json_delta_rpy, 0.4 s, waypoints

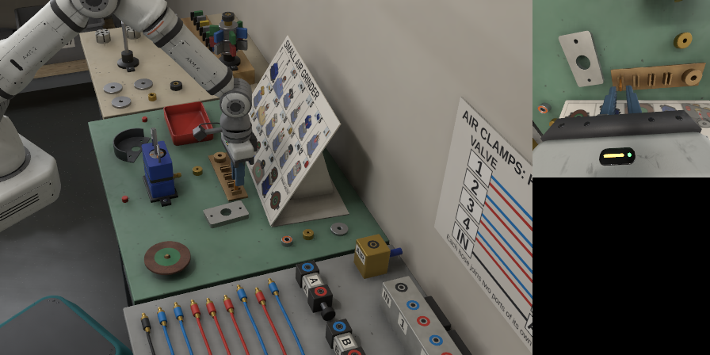R 450 -415 53, 0 0 -100, 48 88 0, 17. Base. Camera -528 -1378 1128, 59 52 -62, 67 -74 1

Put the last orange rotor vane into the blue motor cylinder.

{"arm": {"position": {"x": 0.5, "y": 0.1, "z": -0.6}, "rotation": {"roll": -0.1, "pitch": -0.1, "yaw": -0.6}, "grip": 0.00}, "base": {"forward": -0.1, "left": 0.0, "turn_left": 0.0}}
